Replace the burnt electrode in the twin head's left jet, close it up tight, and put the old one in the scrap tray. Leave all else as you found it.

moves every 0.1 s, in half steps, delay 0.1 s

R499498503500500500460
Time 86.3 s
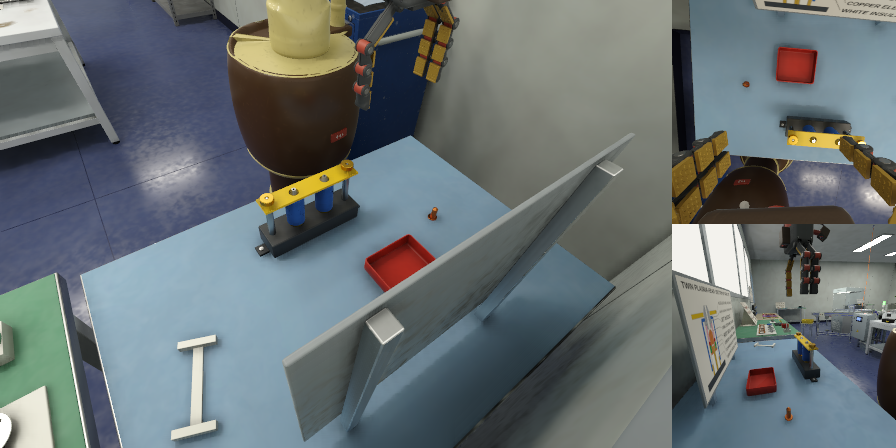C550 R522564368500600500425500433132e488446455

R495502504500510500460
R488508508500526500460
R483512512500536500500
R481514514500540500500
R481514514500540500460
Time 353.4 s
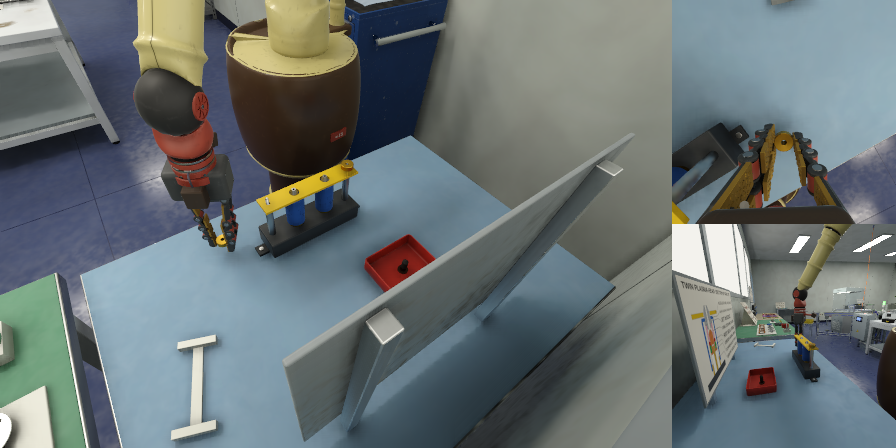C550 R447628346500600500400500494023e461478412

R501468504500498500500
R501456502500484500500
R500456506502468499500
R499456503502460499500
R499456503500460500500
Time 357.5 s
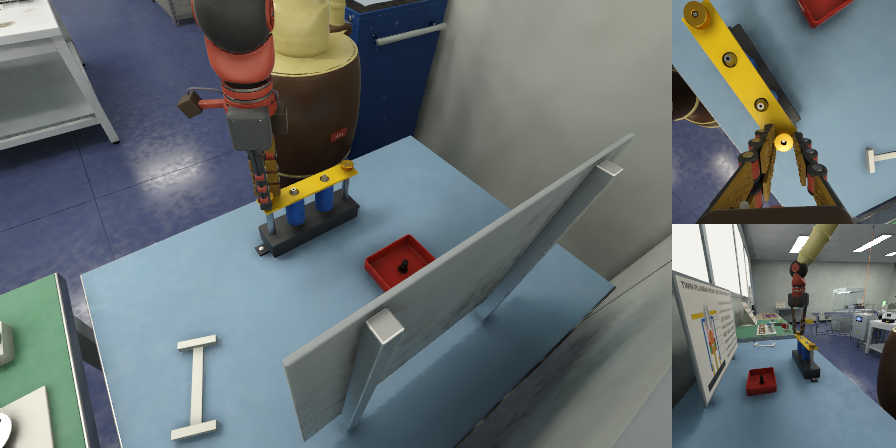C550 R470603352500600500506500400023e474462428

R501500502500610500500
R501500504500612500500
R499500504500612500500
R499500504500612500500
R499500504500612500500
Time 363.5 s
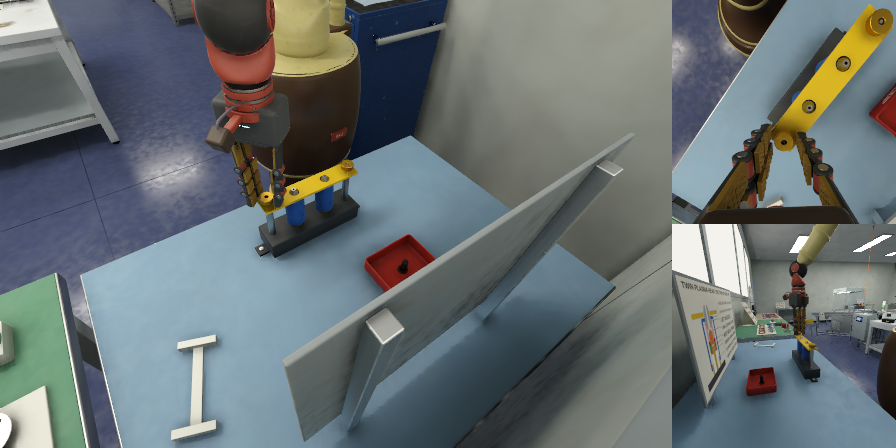C550 R470603352500600500596500473032e474462428

hold
hold
hold
R501496504497500499482
hold
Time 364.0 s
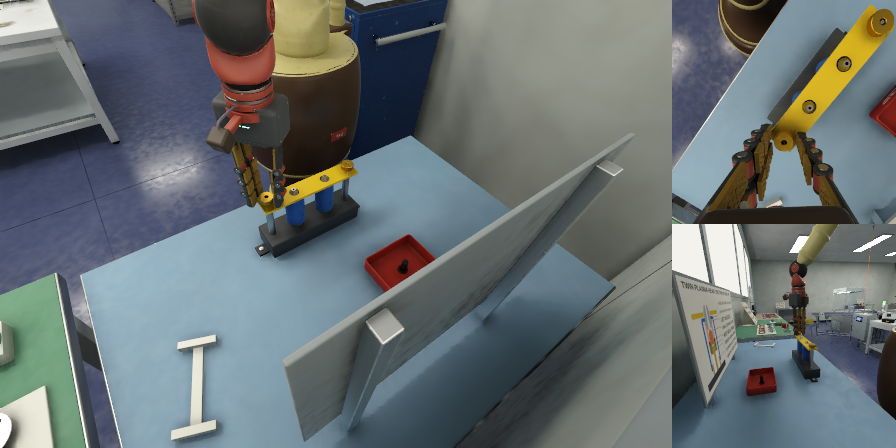C550 R470604352500600500596500473032e474462427

R499496503500500500500
R499496503
hold
hold
hold
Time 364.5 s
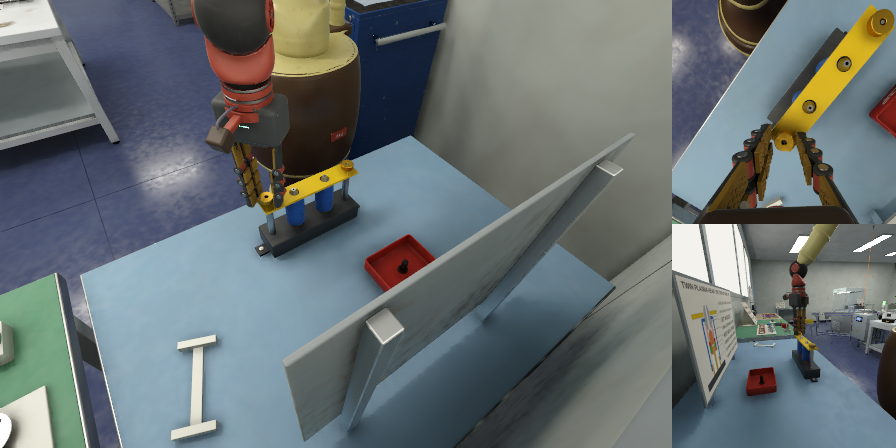C550 R470604352500600500596500473031e474462428

hold
hold
hold
hold
hold
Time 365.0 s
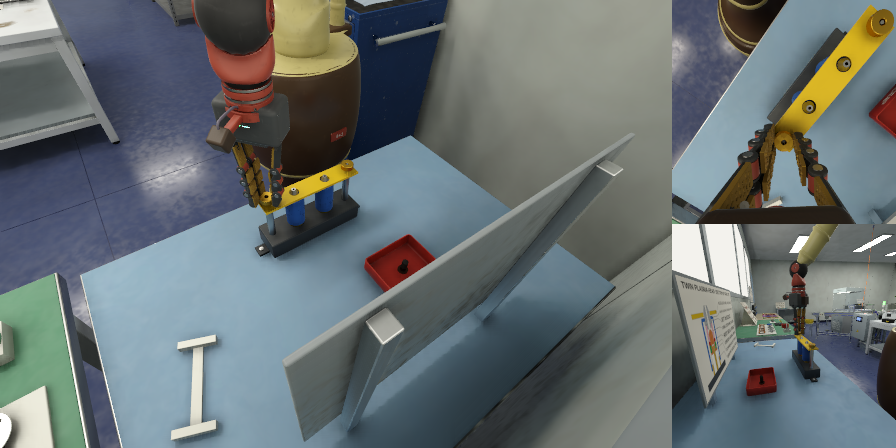C550 R470604352500600500596500473023e474462428

R501496502500526500500
R501496502500570500500
R501496502500604500500
R499496503498618501500
R499496504498620501500
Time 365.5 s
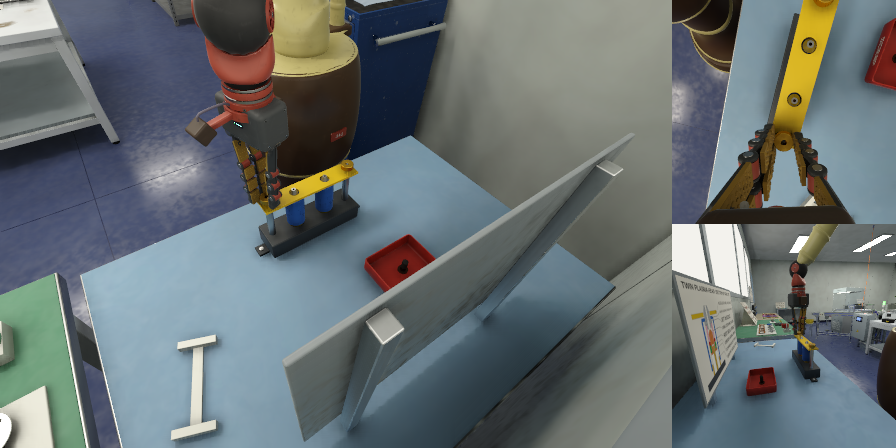C550 R470604352500600500571500430023e474462427

R499496504500620500500
R499496504500620500500
R499496504500620500500
R499496504500620500500
R499496504500620500500
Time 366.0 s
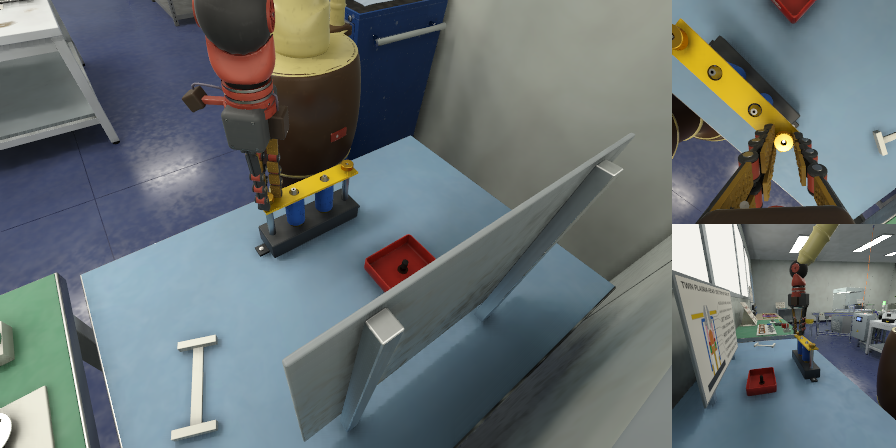C550 R470604352500600500475500403023e474462428

R501496504500620500500
R501496504500620500500
R501496504500620500500
R501496504500620500500
R501496504500622500500
